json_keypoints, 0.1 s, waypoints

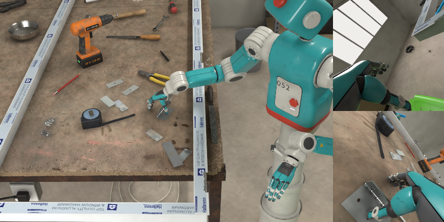R 226 -453 890, 8 0 -100, 39 -92 3, 61, tips 10 -5 82, 13 66 83, 2 66 83, -8 66 80, -18 64 70. L 304 132 962, 34 0 -94, -93 -17 -34, 63, tips 10 8 81, 14 -69 82, 3 -70 83, -8 -70 80, -19 -69 68. Camera 1088 584 1970, -51 -59 -63, -73 68 -4
{"right": {"points": [216.3, -452.9, 1009.8, 209.9, -415.6, 888.9, 241.4, -490.2, 891.4], "thumb": [9.9, -5.1, 81.7], "index": [13.4, 65.6, 83.2], "middle": [2.5, 66.1, 83.0], "ring": [-8.3, 66.0, 80.4], "little": [-18.0, 64.3, 69.9]}, "left": {"points": [262.5, 131.1, 1074.3, 265.0, 124.4, 947.5, 342.1, 139.0, 975.6], "thumb": [10.0, 7.6, 81.3], "index": [13.9, -69.4, 82.1], "middle": [2.6, -69.7, 82.7], "ring": [-8.3, -70.2, 80.2], "little": [-18.6, -68.7, 67.6]}}

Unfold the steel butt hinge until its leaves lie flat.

{"right": {"points": [211.6, -445.6, 1013.2, 209.8, -417.8, 889.7, 241.1, -491.9, 899.1], "thumb": [9.9, -4.3, 82.0], "index": [13.4, 65.2, 83.2], "middle": [2.4, 66.0, 83.0], "ring": [-8.3, 66.7, 79.9], "little": [-18.3, 66.1, 68.9]}, "left": {"points": [264.3, 131.4, 1074.9, 265.5, 124.4, 948.0, 343.0, 138.6, 975.4]}}
